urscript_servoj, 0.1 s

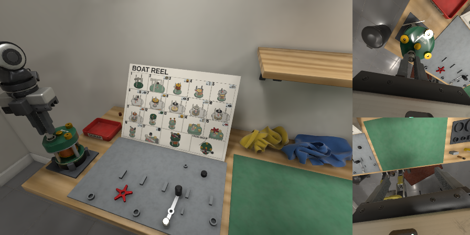R joints 131 64 -98 100 -66 115 -140, 370 -330 362, 0 0 -100, 0 -100 0, 110. L joints 119 76 -121 87 99 -88 27, 416 476 162, -2 -4 -100, 32 -95 3, 15. Torso joints 418. Base. Head 13 36. Camera 126 20 481, 79 18 -58, 23 -97 0
servoj([2.2904, 1.1235, -1.7056, 1.7512, -1.1512, 2.0138, -2.4394]) # right
rq_move(0) # right
servoj([2.0789, 1.3306, -2.1120, 1.5161, 1.7294, -1.5413, 0.4721]) # left
rq_move(221) # left
set_torso([0.418])
set_base([0.000, 0.000, 0.0000])
set_head([0.2286, 0.6212])

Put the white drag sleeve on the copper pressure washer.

servoj([2.0570, 1.3311, -2.1017, 1.5181, 1.7234, -1.5358, 0.3177]) # left
rq_move(255) # left
set_base([0.000, 0.000, 0.0001])
